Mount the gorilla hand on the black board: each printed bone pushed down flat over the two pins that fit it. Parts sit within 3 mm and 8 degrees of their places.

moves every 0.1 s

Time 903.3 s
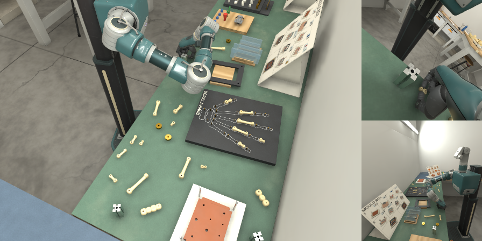C553 R508720514500600501406500533001t517536606i518559607m507543574r491540566l478539560e516676430

R501502500t500502500
R501500500t500498500i500499500
R501496500t500500499i500498499m500500498r499500498l501501498
R501491501m500500497r500500497
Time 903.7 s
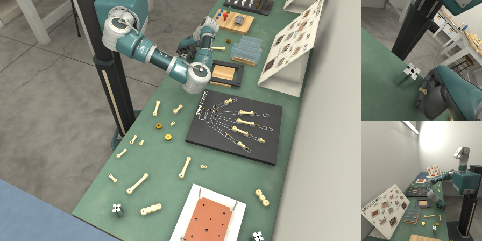C553 R509720513501600500406500534001t517535606i518558607m507543573r490540565l479539559e516676430

R499485501t501503498i501498499m500500497r500500497l501500497
R498483501m500500497r500500497l500500498
R499488500m500500497r500500497l500500498
Ri500498499m500500497l500501498
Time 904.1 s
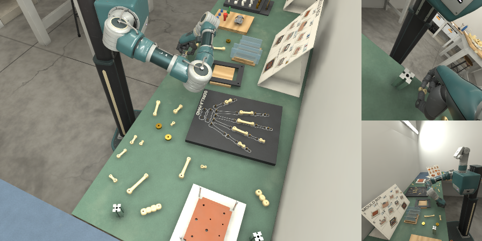C553 R509714513501600500406501533000t518536605i519558607m507543569r490540561l479539556e517673430

R499499501t500502500r500501498l500501498
Rm500501498
hold
Rr499501499
